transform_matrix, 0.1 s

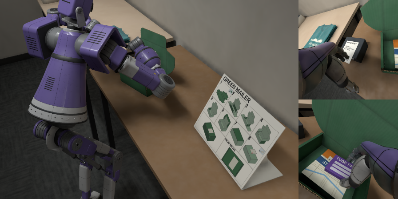R 422 -155 886, -7 12 -99, 98 -17 -9, 53, tips 15 12 124, 21 80 126, 4 79 125, -13 77 121. L 391 101 937, -14 -4 -99, -94 -32 14, 84, tips 15 3 125, 21 -96 126, 4 -96 126, -12 -97 122. Base. Camera -931 -1088 1818, 68 46 -57, 52 -85 -7
right matrix: 0.183 0.981 -0.066 0.422 0.978 -0.174 0.117 -0.155 0.103 -0.085 -0.991 0.886; gripper: 0.053; thumb: 0.015 0.012 0.124; index: 0.021 0.080 0.126; middle: 0.004 0.079 0.125; ring: -0.013 0.077 0.121
left matrix: 0.320 -0.938 -0.136 0.391 -0.947 -0.317 -0.044 0.101 -0.002 0.143 -0.990 0.937; gripper: 0.084; thumb: 0.015 0.003 0.125; index: 0.021 -0.096 0.126; middle: 0.004 -0.096 0.126; ring: -0.012 -0.097 0.122
base: 0.000 0.000 0.000

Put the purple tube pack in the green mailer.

right matrix: 0.160 0.987 0.023 0.423 0.967 -0.162 0.197 -0.140 0.198 -0.009 -0.980 0.851; gripper: 0.038; thumb: 0.015 0.030 0.121; index: 0.020 0.068 0.124; middle: 0.004 0.075 0.124; ring: -0.013 0.074 0.121
left matrix: 0.320 -0.938 -0.136 0.391 -0.947 -0.317 -0.045 0.100 -0.001 0.143 -0.990 0.937; ring: -0.012 -0.098 0.122
